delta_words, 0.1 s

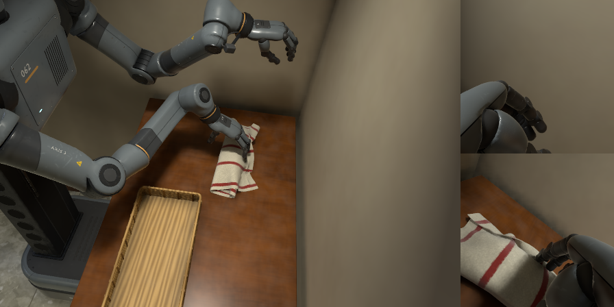R 61 889 771, 0 100 0, 99 0 -17, 96, tips 17 -13 122, 29 106 123, 6 107 124, -18 107 121. L 195 599 853, 50 86 9, -87 50 -3, 21, tips 16 -28 123, 25 -65 125, 6 -65 124, -14 -66 121. Base. Camera 943, 6 77 63, 100 -8 0

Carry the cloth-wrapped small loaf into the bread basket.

R right 4 down 9 near 1t500501500i500500500m500500500r500500500 L right 0 open 1t500500500i500500500m500500500r500501500 B500500500
